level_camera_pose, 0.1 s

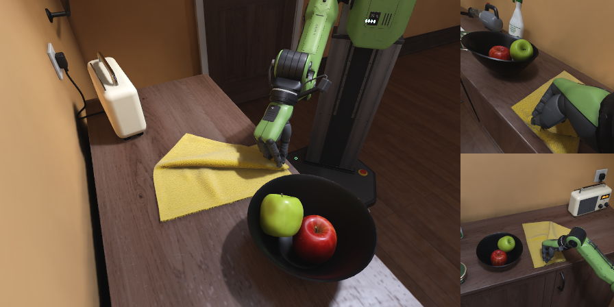R 109 455 480, 20 97 -17, -72 3 -69, 0, tips 13 37 125, 17 50 125, 6 45 63, -10 43 55. Camera 484, -1 66 75, 100 2 0
R527614370520597483428503431000t500500500i500500500m500500500r500500500

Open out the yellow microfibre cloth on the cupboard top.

R527614370520596483428503431000t503509496i501496497m500499505r500499505
